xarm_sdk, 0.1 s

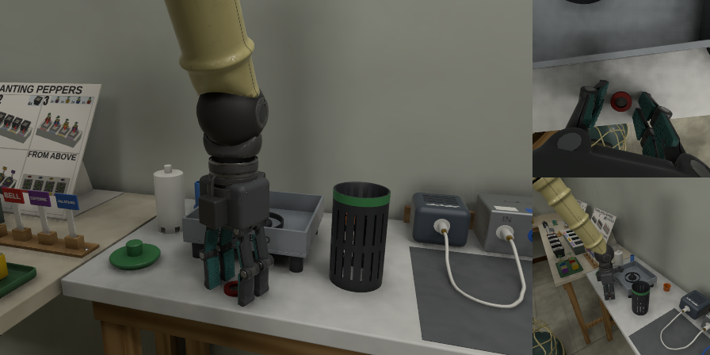R 701 0 817, 0 0 -100, 0 -100 0, 52. Camera 353 -342 1099, 74 62 -27, 64 -77 0
arm.set_servo_cartesian([701.1, 0.2, 817.3, 180.0, -0.1, 0.0])
arm.set_gripper_position(397)

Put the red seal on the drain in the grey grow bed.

arm.set_servo_cartesian([700.7, 1.0, 817.1, 179.9, 0.0, 0.0])
arm.set_gripper_position(177)
